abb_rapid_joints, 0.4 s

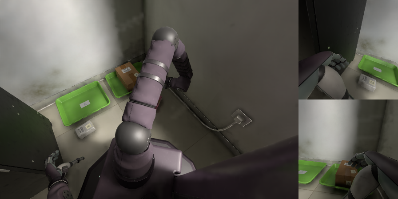R joints 98 45 -17 96 96 82 -118, 99 -649 250, 65 11 -75, 52 -78 33, 114, tips 15 -24 137, 21 109 141, 4 109 141, -13 110 136, -28 111 118. L joints -29 58 -18 139 163 64 -133, 399 -118 282, 5 -68 -73, -100 -1 -6, 114, tips 15 24 137, 21 -109 141, 4 -109 140, -13 -110 136, -28 -111 118. Torso joints 5. Camera -16 -69 1034, 10 -51 -85, -98 -19 0
T_ROB_R: MoveAbsJ [97.6,44.5,-17.4,95.9,96.3,81.7,-117.8], vmax, fine, tool0;
T_ROB_R: g_MoveTo 114.2;
T_ROB_R: Set_thumb [15.0,-24.4,137.4];
T_ROB_R: Set_index [21.0,109.2,140.6];
T_ROB_R: Set_middle [4.0,109.5,140.5];
T_ROB_R: Set_ring [-12.5,110.0,135.9];
T_ROB_R: Set_little [-28.1,111.1,118.1];
T_ROB_L: MoveAbsJ [-29.1,58.0,-17.9,139.1,162.9,64.3,-132.9], vmax, fine, tool0;
T_ROB_L: g_MoveTo 114.2;
T_ROB_L: Set_thumb [15.1,24.4,137.4];
T_ROB_L: Set_index [21.0,-109.3,140.6];
T_ROB_L: Set_middle [4.0,-109.3,140.5];
T_ROB_L: Set_ring [-12.5,-110.0,135.9];
T_ROB_L: Set_little [-28.0,-111.1,118.1];
Set_torso [4.9];

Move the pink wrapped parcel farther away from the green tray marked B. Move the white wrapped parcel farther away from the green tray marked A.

T_ROB_R: MoveAbsJ [93.1,45.5,-19.2,90.7,93.0,75.6,-121.2], vmax, fine, tool0;
T_ROB_L: MoveAbsJ [-51.1,63.4,-28.5,127.3,163.7,51.5,-123.4], vmax, fine, tool0;
